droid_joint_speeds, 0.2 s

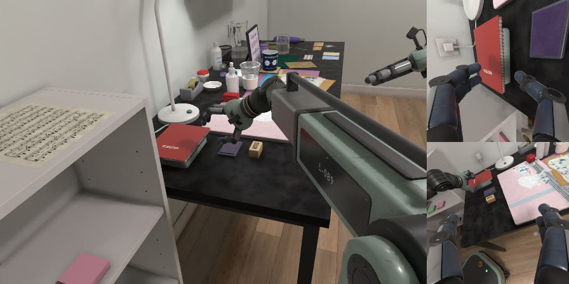R joints 39 94 34 60 -87 27, 553 -303 247, 61 62 -50, 54 -78 -32, 126, tips 0 -75 146, 12 74 147, -12 74 147. L joints -19 82 154 -47 -56 71, 748 89 109, 65 42 -63, -52 -36 -78, 55, tips 0 37 145, 12 -35 146, -12 -35 146. Torso joints 580. Camera -8 399 562, 79 -32 -52, -41 -91 -7

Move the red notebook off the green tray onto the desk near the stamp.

[0.00, 0.00, 0.000, 0.00, 0.00, 0.00, 0.00, 0.000, 0.000, 0.000, 0.000, 0.000, 0.000, 0.000, 0.000, 0.000, -0.01, -0.03, -0.002, -0.05, 0.07, 0.01, 0.56, 0.000, 0.000, 0.000, 0.000, 0.000, 0.000, 0.000, 0.000, 0.000, 0.000]
